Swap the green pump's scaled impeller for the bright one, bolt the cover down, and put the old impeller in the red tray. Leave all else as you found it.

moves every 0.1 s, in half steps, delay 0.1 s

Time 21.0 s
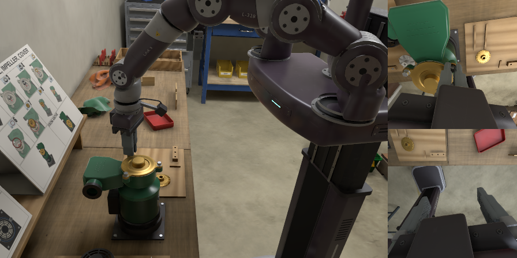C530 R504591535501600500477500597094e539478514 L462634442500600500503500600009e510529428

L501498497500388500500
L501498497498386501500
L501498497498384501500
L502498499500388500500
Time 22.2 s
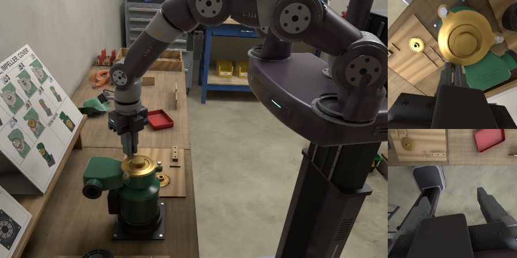C530 R504592535501600500477500597094e539478514 L462634441500600500436500423009e511529428

hold
hold
L502498499500500500514
L502498499500500500508
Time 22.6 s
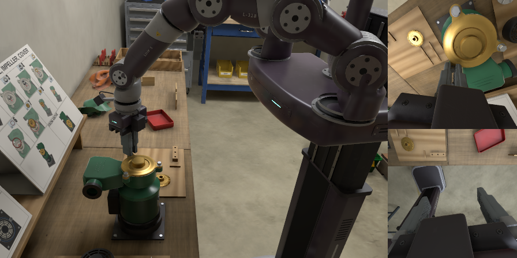C530 R504592536501600500477500597094e539478514 L462634442500600500444500417022e511529428

hold
hold
L503498497500508500500
L503498497500548500500
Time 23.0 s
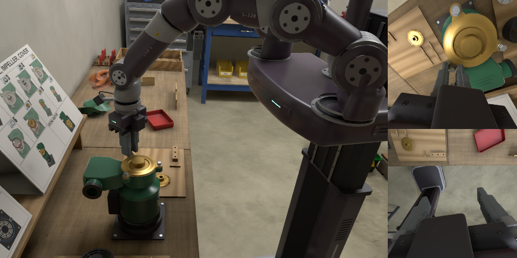C530 R504592536501600500477500597094e539478514 L462634442500600500443500418017e511529428

L504498499501592502500
L504498499501612502500
L502498499500614500500
L502498499500612500500
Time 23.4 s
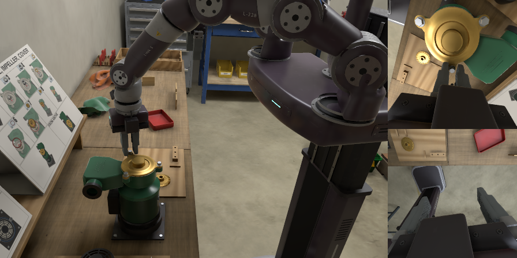C530 R504592536501600500477500597094e539478514 L462634442500600500401500483017e511529428

L504498499500612500500
L503498497500614500500
L503498497502614499500
L502498499502614499500
